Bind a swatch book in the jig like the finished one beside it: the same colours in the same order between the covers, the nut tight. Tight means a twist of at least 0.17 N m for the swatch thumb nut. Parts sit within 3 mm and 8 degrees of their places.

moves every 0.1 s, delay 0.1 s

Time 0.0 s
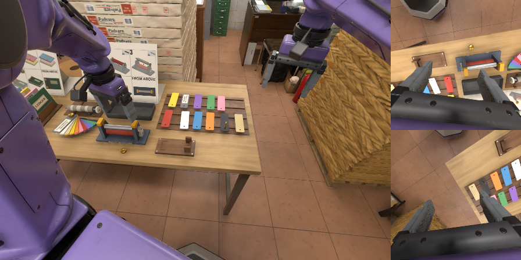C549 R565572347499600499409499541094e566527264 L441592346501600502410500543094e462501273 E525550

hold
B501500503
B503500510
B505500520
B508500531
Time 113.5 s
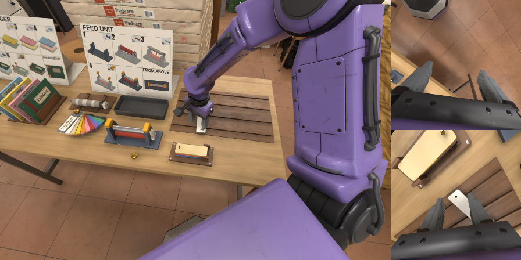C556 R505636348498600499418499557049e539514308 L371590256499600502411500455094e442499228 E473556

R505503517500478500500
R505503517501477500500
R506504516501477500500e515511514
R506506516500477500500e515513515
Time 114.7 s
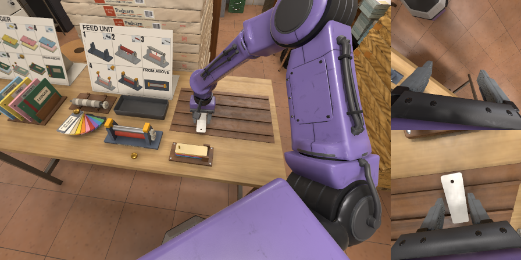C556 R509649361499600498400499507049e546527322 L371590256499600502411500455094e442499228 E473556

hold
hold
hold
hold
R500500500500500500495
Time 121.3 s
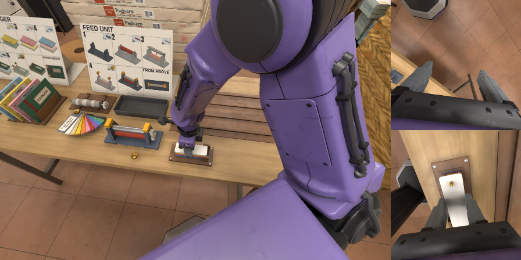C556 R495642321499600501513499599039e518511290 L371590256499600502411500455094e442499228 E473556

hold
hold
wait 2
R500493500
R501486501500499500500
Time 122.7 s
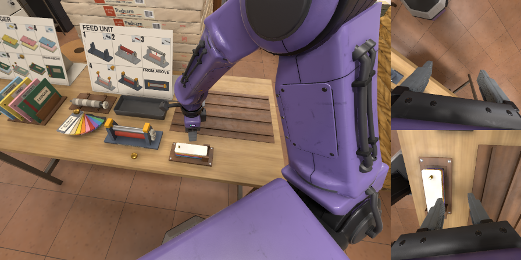C556 R499635337498600500484500599049e527511298 L371590256499600502411500455094e442499228 E473556

R507502538501476500500e516512528
R507501538500476500500e517513528
R507501538500476500500e517514527
R507501538500476500500e516516525
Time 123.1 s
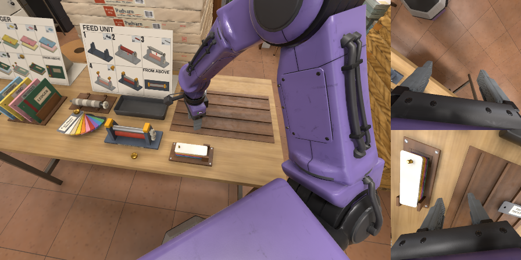C556 R501635349498600500460499592049e531514305 L371590256499600502411500455094e442499228 E473556

R507501538501476500500e516517524
R506501538501476500500
R506501538501476500500
R507502538500477500500
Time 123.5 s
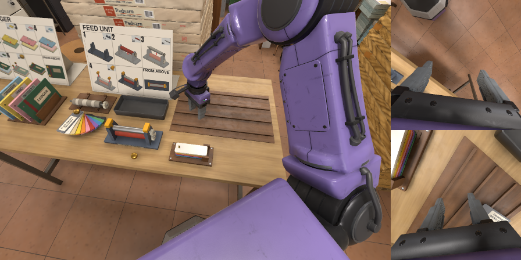C556 R504636362498600499436499577049e536520314 L371590256499600502411500455094e442499228 E473556

R507502538500477500500
R507501538500476500500
R507501538501476500500
R507501538501476500500
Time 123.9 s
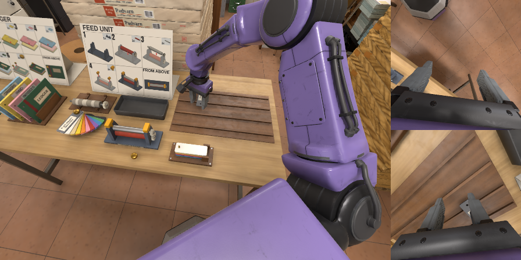C556 R506636377498600498415499553049e542529323 L371590256499600502411500455094e442499228 E473556

R507503538501476500500
R507505537500477500500
R507511535500478500500
R506518531501481500500
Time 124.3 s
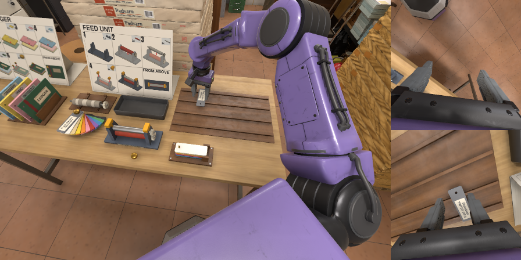C556 R509637388499600498405499531049e543537327 L371590256499600502411500455094e442499228 E473556

R504524522501487500500
R502527512
R501526505
R500522501
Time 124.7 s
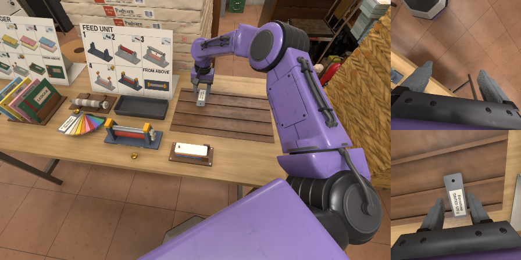C556 R510644397499600498401499514049e543548331 L371590256499600502411500455094e442499227 E473556

R499515500
R499510500
R500505500
hold
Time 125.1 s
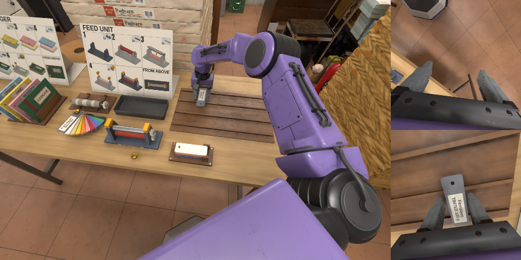C556 R510651397499600498401499513049e541552333 L371590256499600502411500455094e442499228 E473556

hold
hold
hold
R500500500500500500495
hold
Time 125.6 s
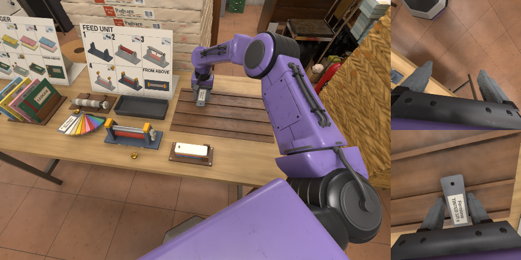C556 R510651397499600499401499513049e541552333 L371590256499600502411500455094e442499228 E473556

R500500500500500500495
hold
R500500500500500500495
hold
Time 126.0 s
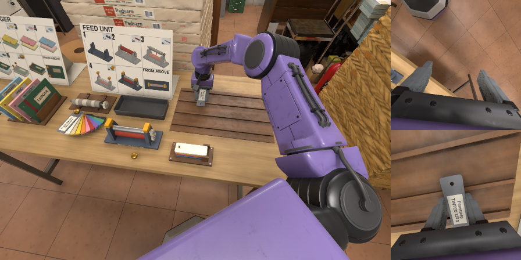C556 R510651397499600499401499513040e541552333 L371590256499600502411500455094e442499228 E473556

R500500500500500500495
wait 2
R500494500
R500487499
R500476499500501500500
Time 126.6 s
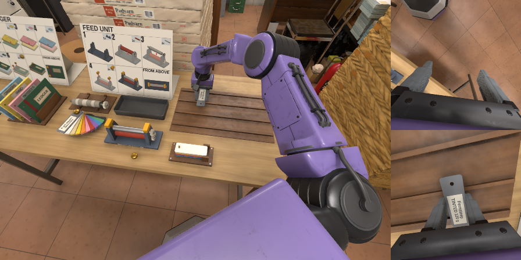C556 R510649397499600499401499513039e542551332 L371590256499600502411500455094e442499228 E473556

R500469497500503500500e508480495
R499466490500509500500
R497468482500516500500
R496475473499522500500
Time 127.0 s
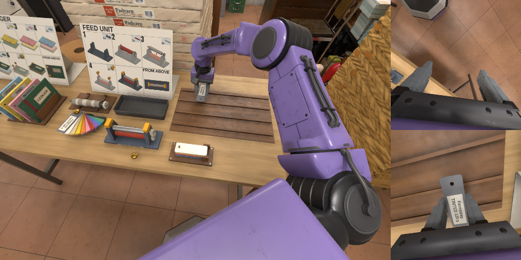C556 R510639395499600499402499522039e544542330 L371590256499600502411500455094e442499228 E473556

R495483467499524500500
R494490463499524500500
R493495461500524500500
R493497461500525500500
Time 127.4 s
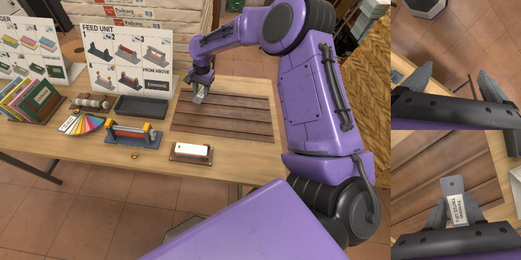C556 R508635384498600499411499545039e544533325 L371590256499600502411500455094e442499228 E473556

R493498461499525500500
R493498461499524500500
R493499461499524500500
R493499462500524500500
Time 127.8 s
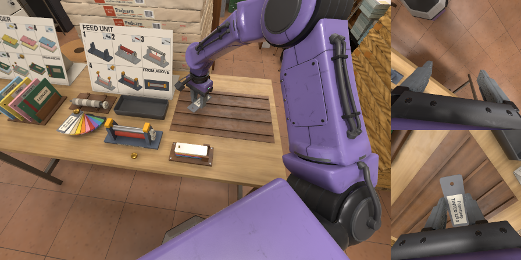C556 R505634371498600500427499569039e540524319 L371590256499600502411500455094e442499228 E473556

R493499462500524500500e487481479
R493498462500524500500e487482478
R493498462499524500500e487484477
R493498462499524500500e485485475
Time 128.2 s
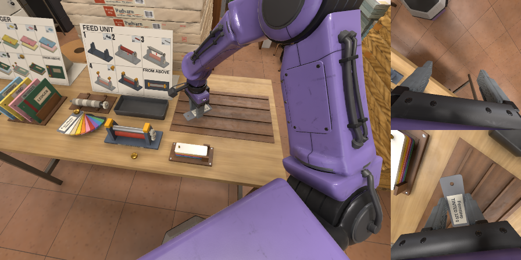C556 R502634358498600501450498586039e535518311 L371590256499600502411500455094e442499228 E473556

R493499462499524500500e485486475
R493498462500524500500e485487474
R494498461500524500500
R494498461500524500500
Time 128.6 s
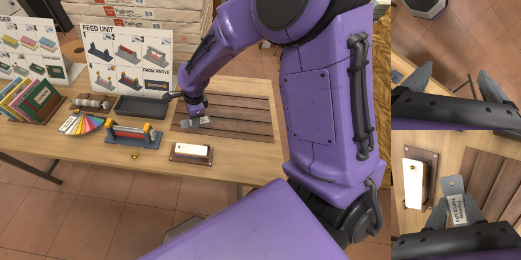C556 R500633345498600501476499597039e530513302 L371590256499600502411500455094e442499228 E473556

R494498461499524500500
R494499462499523500500
R494500464499520500500
R494502467500514500500
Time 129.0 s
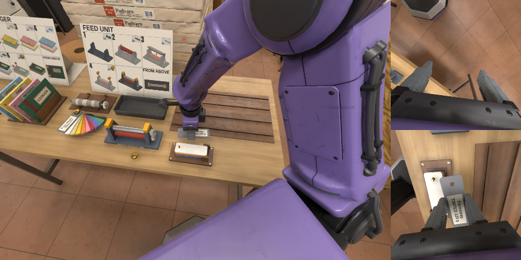C556 R497633330498600501507499600039e524508290 L371590256499600502411500455094e442499228 E473556

R495504472500508500500
R497507479
R498510486
R499511493
